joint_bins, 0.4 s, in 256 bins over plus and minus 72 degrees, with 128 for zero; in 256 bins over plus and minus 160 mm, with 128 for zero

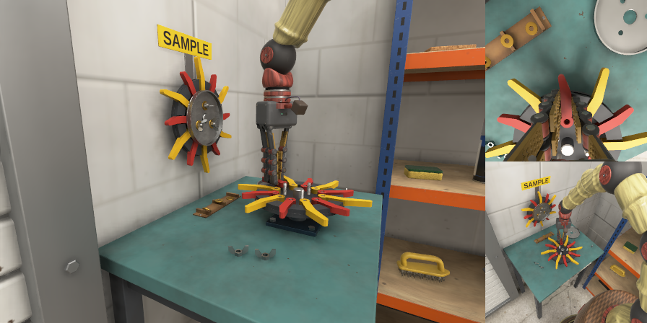R joints 23 32 32 79 1 37 12, 604 -239 93, 0 1 -100, -57 -82 0, 16. Torso joints 317. Base. Camera 430 372 260, 39 -90 -21, -92 -39 0

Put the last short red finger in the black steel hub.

128 128 128 128 128 128 128 19 128 128 128 128
